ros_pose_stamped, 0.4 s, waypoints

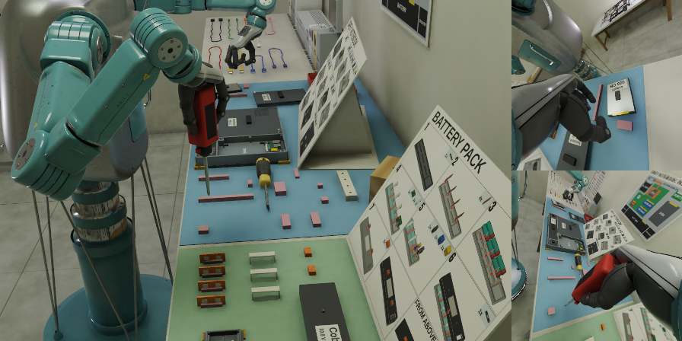R 335 -395 238, -2 15 -99, 62 78 10, 35, tips 14 13 124, 21 63 125, 5 64 125. L 412 453 72, 1 0 -100, 77 64 0, 20, tips 16 -22 106, 17 -72 108, 7 -43 74. Base. Camera 402 -1372 624, 2 89 -45, 100 -4 -5
right_pose: {position: {x: 0.3355, y: -0.3952, z: 0.2385}, orientation: {x: -0.327, y: -0.942, z: -0.066, w: 0.036}}
right_gripper: {position: 0.0354}
right_thumb: {thumb_x: 0.0136, thumb_y: 0.0129, thumb_z: 0.1242}
right_index: {index_x: 0.0210, index_y: 0.0630, index_z: 0.1255}
right_middle: {middle_x: 0.0046, middle_y: 0.0638, middle_z: 0.1254}
left_pose: {position: {x: 0.4120, y: 0.4532, z: 0.0721}, orientation: {x: 0.427, y: 0.904, z: 0.001, w: 0.003}}
left_gripper: {position: 0.0203}
left_thumb: {thumb_x: 0.0164, thumb_y: -0.0222, thumb_z: 0.1063}
left_index: {index_x: 0.0167, index_y: -0.0718, index_z: 0.1076}
left_middle: {middle_x: 0.0066, middle_y: -0.0433, middle_z: 0.0742}
base: {forward: 0.0000, left: 0.0000, turn_left: 0.000}

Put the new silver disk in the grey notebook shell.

right_pose: {position: {x: 0.3352, y: -0.3950, z: 0.2396}, orientation: {x: -0.327, y: -0.942, z: -0.066, w: 0.036}}
right_gripper: {position: 0.0204}
right_thumb: {thumb_x: 0.0196, thumb_y: 0.0569, thumb_z: 0.1102}
right_index: {index_x: 0.0197, index_y: 0.0350, index_z: 0.1124}
right_middle: {middle_x: 0.0046, middle_y: 0.0487, middle_z: 0.1185}
left_pose: {position: {x: 0.3586, y: 0.4570, z: 0.0559}, orientation: {x: 0.620, y: 0.785, z: 0.000, w: 0.001}}
left_thumb: {thumb_x: 0.0161, thumb_y: -0.0221, thumb_z: 0.1066}
left_index: {index_x: 0.0166, index_y: -0.0719, index_z: 0.1077}
left_middle: {middle_x: 0.0066, middle_y: -0.0433, middle_z: 0.0737}
base: {forward: -0.0001, left: 0.0001, turn_left: 0.000}
